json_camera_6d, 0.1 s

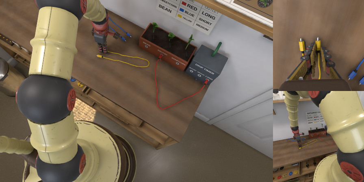R -187 -243 1106, -8 33 94, 24 -91 34, 12. Base. Camera 986, 4 -34 -94
{"arm": {"position": [-0.187, -0.243, 1.106], "rotation": [-0.968, -0.252, 0.010, 0.240, -0.911, 0.336], "gripper": 0.012}, "base": [0.000, 0.000, 0.000]}

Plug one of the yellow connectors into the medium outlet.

{"arm": {"position": [-0.185, -0.247, 1.099], "rotation": [-0.966, -0.259, 0.013, 0.249, -0.908, 0.337], "gripper": 0.000}, "base": [0.000, 0.000, 0.000]}
